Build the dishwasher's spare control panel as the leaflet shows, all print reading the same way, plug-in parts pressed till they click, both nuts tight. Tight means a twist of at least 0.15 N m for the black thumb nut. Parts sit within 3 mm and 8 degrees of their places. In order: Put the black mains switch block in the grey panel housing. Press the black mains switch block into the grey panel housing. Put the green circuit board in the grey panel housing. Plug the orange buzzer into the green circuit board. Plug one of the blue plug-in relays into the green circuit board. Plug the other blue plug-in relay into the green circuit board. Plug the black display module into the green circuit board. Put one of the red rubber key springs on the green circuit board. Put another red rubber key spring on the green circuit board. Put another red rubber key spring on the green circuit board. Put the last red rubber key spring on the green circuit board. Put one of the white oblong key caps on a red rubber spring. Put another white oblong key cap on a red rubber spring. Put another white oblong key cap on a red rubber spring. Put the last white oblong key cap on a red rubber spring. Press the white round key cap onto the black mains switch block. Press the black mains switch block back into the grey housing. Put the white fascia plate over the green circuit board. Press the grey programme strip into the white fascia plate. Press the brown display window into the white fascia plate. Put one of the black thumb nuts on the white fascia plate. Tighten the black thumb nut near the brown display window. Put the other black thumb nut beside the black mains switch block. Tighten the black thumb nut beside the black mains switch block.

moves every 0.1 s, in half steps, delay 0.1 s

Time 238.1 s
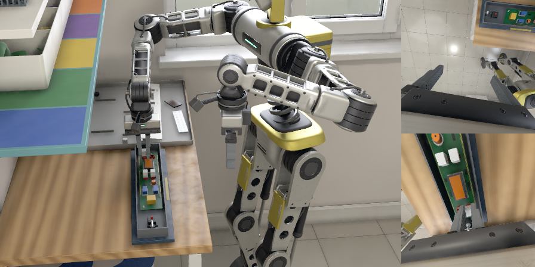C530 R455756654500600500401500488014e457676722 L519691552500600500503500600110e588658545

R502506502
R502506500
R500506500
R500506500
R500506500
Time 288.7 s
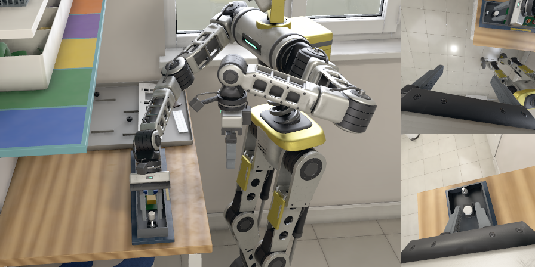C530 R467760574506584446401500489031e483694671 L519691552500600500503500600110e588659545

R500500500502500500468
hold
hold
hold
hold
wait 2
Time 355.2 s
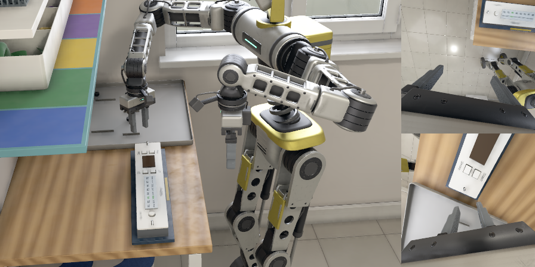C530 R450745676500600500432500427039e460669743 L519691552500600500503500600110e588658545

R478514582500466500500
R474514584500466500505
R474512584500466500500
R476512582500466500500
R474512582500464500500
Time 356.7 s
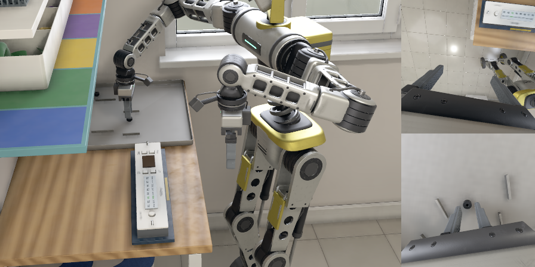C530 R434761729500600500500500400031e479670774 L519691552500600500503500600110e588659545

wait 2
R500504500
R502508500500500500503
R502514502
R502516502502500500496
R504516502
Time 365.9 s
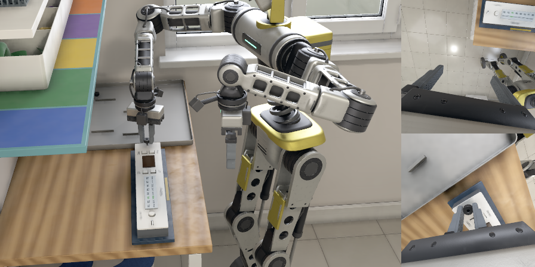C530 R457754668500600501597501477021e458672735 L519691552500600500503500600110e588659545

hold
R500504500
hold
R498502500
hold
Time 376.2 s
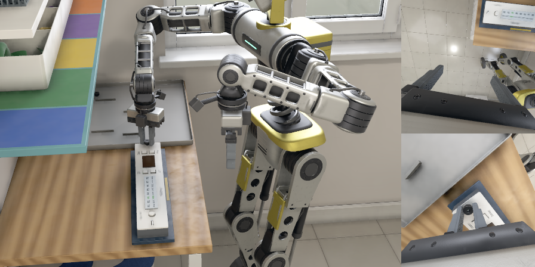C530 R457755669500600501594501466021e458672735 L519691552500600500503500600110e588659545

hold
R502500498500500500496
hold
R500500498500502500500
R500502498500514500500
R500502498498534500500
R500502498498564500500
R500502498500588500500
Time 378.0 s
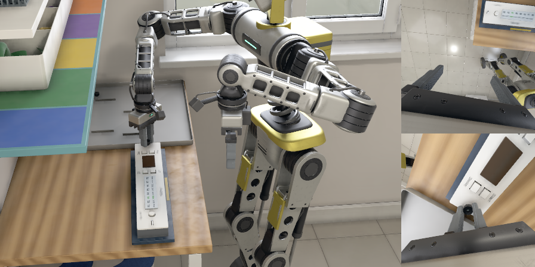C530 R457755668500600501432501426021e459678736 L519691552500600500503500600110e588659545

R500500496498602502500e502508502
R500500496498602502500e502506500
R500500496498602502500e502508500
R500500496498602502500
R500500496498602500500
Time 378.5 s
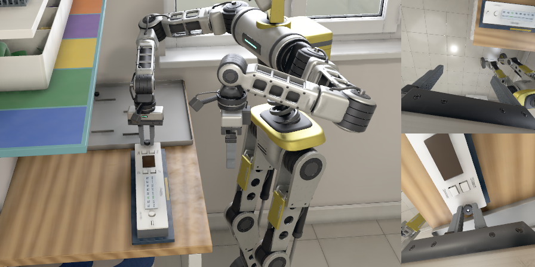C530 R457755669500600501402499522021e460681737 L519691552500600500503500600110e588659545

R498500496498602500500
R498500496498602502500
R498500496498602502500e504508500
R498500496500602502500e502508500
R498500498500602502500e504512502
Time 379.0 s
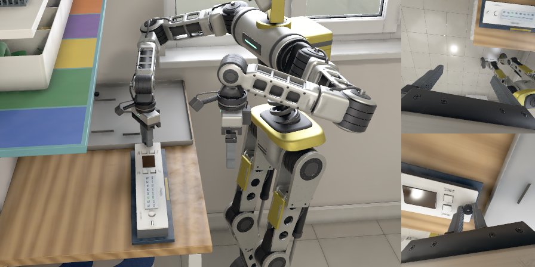C530 R457755669500600501453499588021e461684738 L519691552500600500503500600110e588659545

R498500498500602502500e504514502
R498500498498602502500e504512502
R498500496500602502500e504514500
R498500496500602502500e506514501
R498500496500600502500e506514501
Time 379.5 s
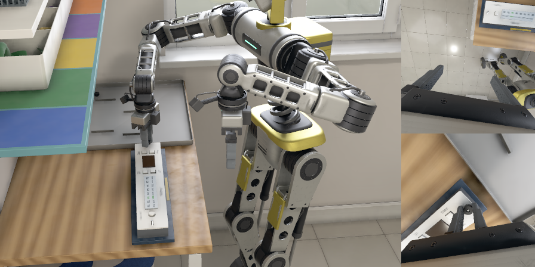C530 R457755669500600501553499585021e462688739 L519691552500600500503500600110e588659545

R498498496500594502500e504512500
R500498496498560502500
hold
hold
hold
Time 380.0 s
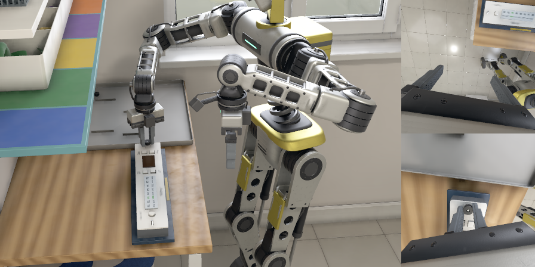C530 R457755669500600501590499544021e463690739 L519691552500600500503500600110e588659545

R500498496500500502514
R500498496500500500508
hold
hold
R498500502500490500500
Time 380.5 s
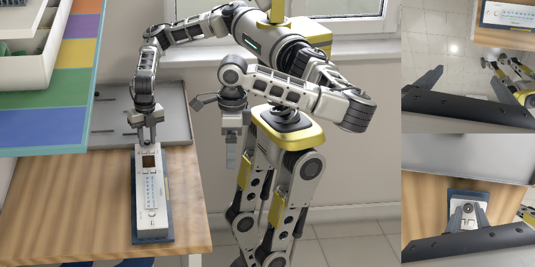C530 R457755668500600501590499544029e463690738 L519691552500600500503500600110e588659545

R500500502500476500500
R500500500500452500500
R500500500500424500500
R500500500500404500500
R500500500500398500500e494482499
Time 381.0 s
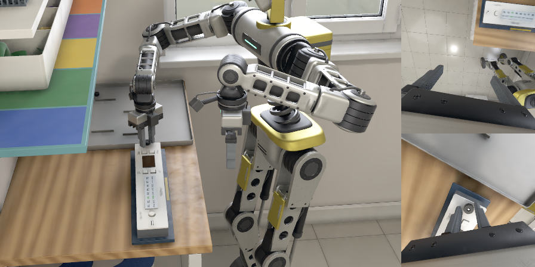C530 R457755668500600501561499579029e463689738 L519691552500600500503500600110e588659545

R500498500500398498500e494480499
R500498502500400498500e494484499
R500500502500400498500e496486500
R500500500500398500500e496486498
R500500500500398500500
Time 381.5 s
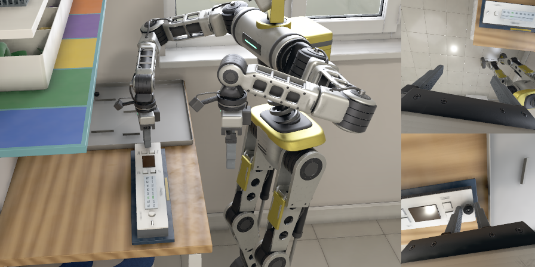C530 R456755668500600500462499593029e461684738 L519691552500600500503500600110e588658545

R502502500502398498500
R500500500502400498500
R500500500500400500500
R500500500500398500500e496484498
R498500500500398500500e494482495
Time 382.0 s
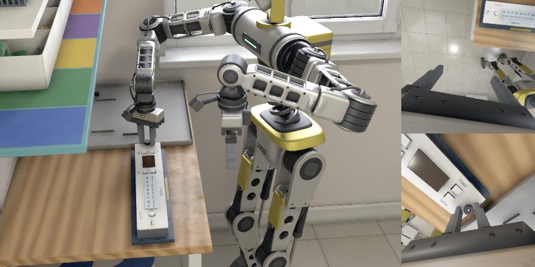C530 R457755668500600501405499532029e461682738 L519691552500600500503500600110e588659545

R498500500500398498500
R500500500500400498500
R498500502500400500500
R500502502500398500500
R500500500500398498500e497486494
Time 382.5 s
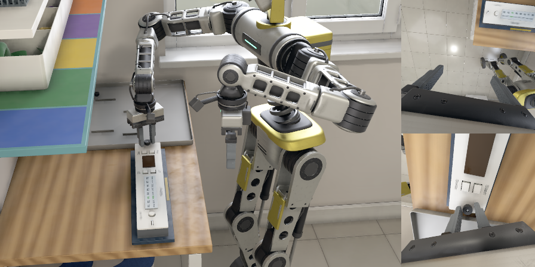C530 R456755668500600501419500441029e460679737 L519691552500600500503500600110e588659545

R500498498500398498500e495482493
R500498500500398500500e497486494
R500500500500400500500
R500500500500400500500
R500502500500398500500
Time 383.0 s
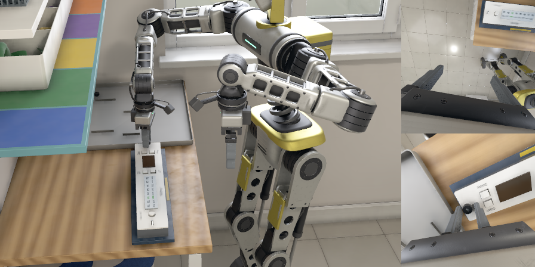C530 R456755668500600501511501401029e459676736 L519691552500600500503500600110e588659545

R500500500500398500500
R502500500500398500500e497486494
R502498500500398498500
R500498500502400498500
R500500500500422500500
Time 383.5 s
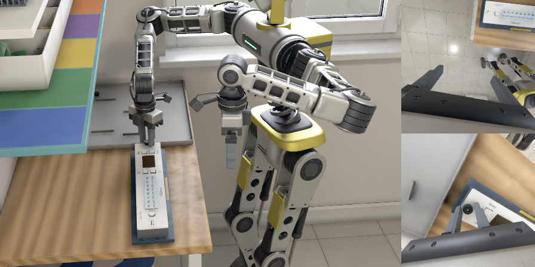C530 R457755668500600501582501443029e458673735 L519691552500600500503500600110e588659545

R500500500500462500500
hold
R500500500500500500500
hold
R500500500500500500496
hold
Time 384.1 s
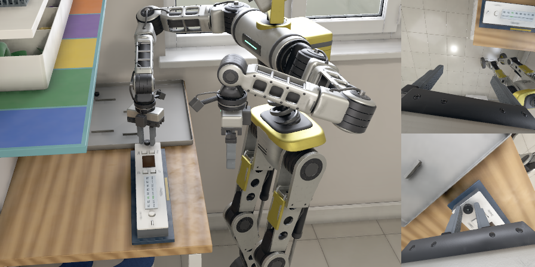C530 R457755668500600501594501467027e458673735 L519691552500600500503500600110e588659545

R500500500500500500496
R500500500500500500496
R500500500500500500496
hold
R500500500500500500496
hold
R500500500500510500500
R502502500500524500500
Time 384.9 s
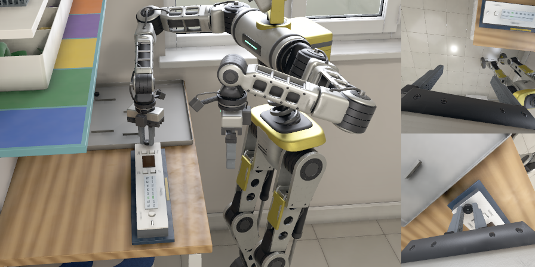C530 R457755668500600501594501467021e458673735 L519691552500600500503500600110e588659545

R502502500500548500505
R500502500500576500500e500502500
R500502500500594502500
R500502500500600502500
R502502498500602500500
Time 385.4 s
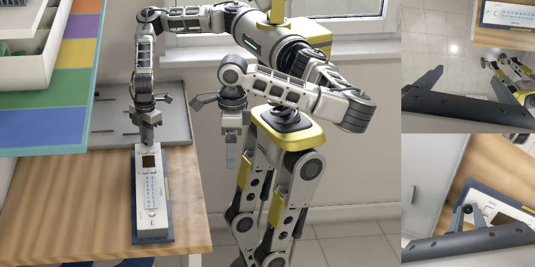C530 R457755668499600501564501423021e458674735 L519691552500600500503500600110e587659545

R502502498500602500500
R502502498500602502500e502508502
R502502498500602502500e502506502
R502502498498600500500e502508502
R502502498498600500500
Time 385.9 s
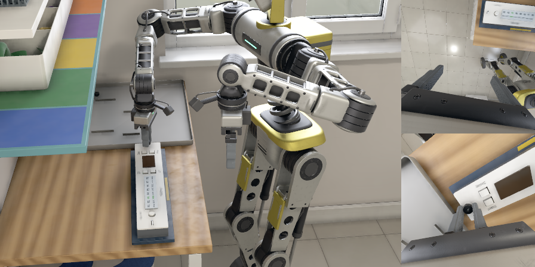C530 R456755668499600502473501404021e459676736 L519691552500600500503500600110e588659545

R502502496498602500500
R502504496498602500500
R500504496498602502500
R500504498500602502500e502510500
R500504498498600500500e502508500
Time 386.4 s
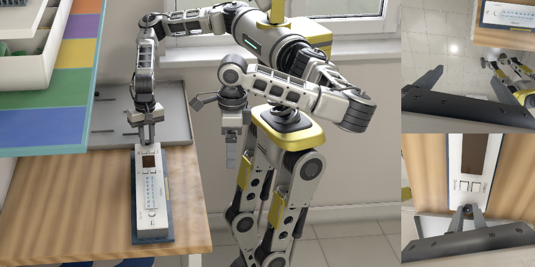C530 R456755669499600501406500466021e460680737 L520691552500600500503500600110e588659545

R500502496498600500500e504510502
R500502496498602502500e504514502
R500502496500602502500e504514500
R498502496500602500500e504514502
R498502496498600502500e504512502
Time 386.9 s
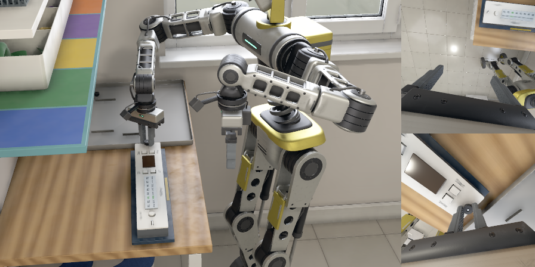C530 R457755669500600502424499564021e461683738 L519691552500600500503500600110e588659545

R498502496498600502500e504512502
R498502498498602502500e504514502
R498502498498602502500e504514502
R498502498500602502500
R498502498500602502500
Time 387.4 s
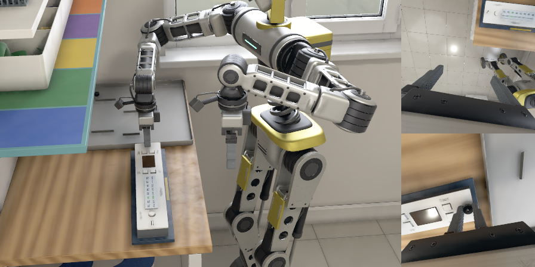C530 R457755669500600501499499600021e461686738 L520691552500600500503500600110e588659545

R498502498498602502500
R498500498498600502500
R498500498500600502500e504510500
R498500498500580502500e502504500
R498500498500540502500
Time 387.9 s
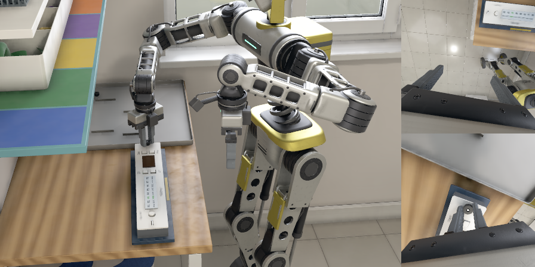C530 R457755668500600501581499559021e463690739 L519691552500600500503500600110e588659545

hold
hold
R498500500498498500515
R498500500498498500508
hold
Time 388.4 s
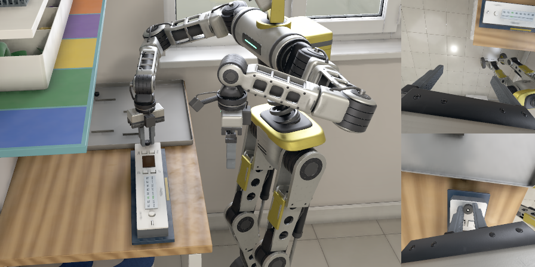C530 R456755668500600501590500544034e463690739 L519691552500600500503500600110e588659545

hold
R500500500500498500500
R500500500500484500500
R500498498500466500500
R500498498500438500500
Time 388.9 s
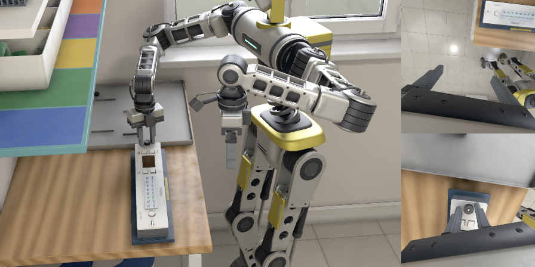C530 R456755668500600501585500552029e463690739 L519691552500600500503500600110e588659545

R502498498500412500500
R502500500500400500500
R500500500502398498500e492482495
R500500500502398498500e492480495
R500500498500400498500e494484497
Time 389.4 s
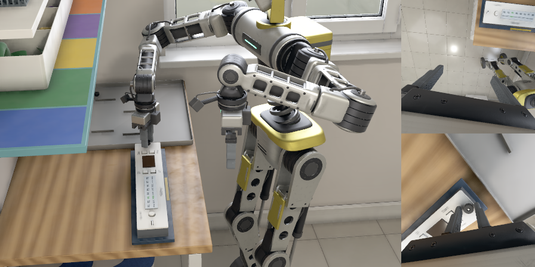C530 R457755668500600501518499598029e462686738 L519691552500600500503500600110e588659545

R500500500500400500500e496486498
R500500502500398500500e496488498
R500500500500398498500e496488498
R500500500500398498500e496488498
R498500500500398500500e496488498
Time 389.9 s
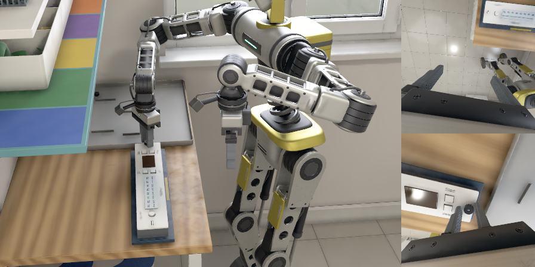C530 R457755668500600501437499578029e461683738 L519691552500600500503500600110e588659545

R500500500500400500500e496488496
R502500500500400500500
R500500500500398500500
R500500502502398498500
R500500502502398498500
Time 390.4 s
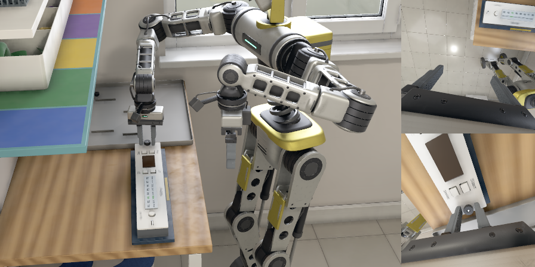C530 R457755668499600500400500494029e460680737 L519691552500600500503500600110e588659545

R498500500500400500500e496484496
R498500500500400500500
R498500500500398500500
R500500500500398498500
R500500500500400498500
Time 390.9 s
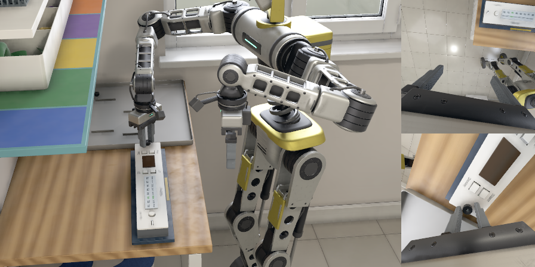C530 R456755668499600501447500415029e459677736 L519691552500600500503500600110e588658545

R500500500500400500500e496486496
R500500500500398500500
R500498500500398500500
R500500500500398498500
R500500500500398498500
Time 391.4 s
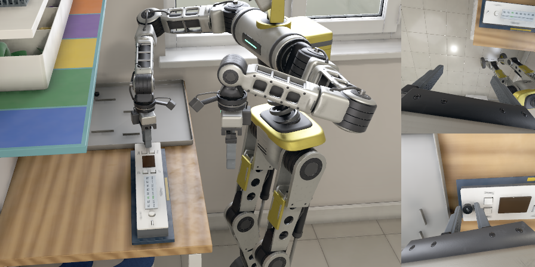C530 R456755668499600501538501408029e459675735 L519691552500600500503500600110e588659545

R500500500500398500500e498488496
R502500502500406500500e498486498
R502500502500442500500
R500500500500480500500
hold
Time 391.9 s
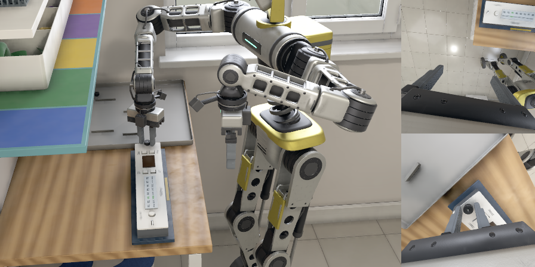C530 R457755669499600501594501465029e458672735 L519691552500600500503500600110e588658545

R500500500500500500500
hold
R500500500500500500496
hold
R500500500500500500496
hold
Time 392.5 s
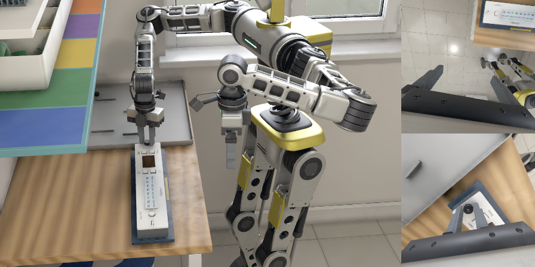C530 R457755668499600501594501467025e458672735 L519691552500600500503500600110e588658545

R500500500500500500496
hold
R500500500500500500496
hold
R500500500500504500500
R500502500500516500500
R500502500500534500500
R500502500500562500500
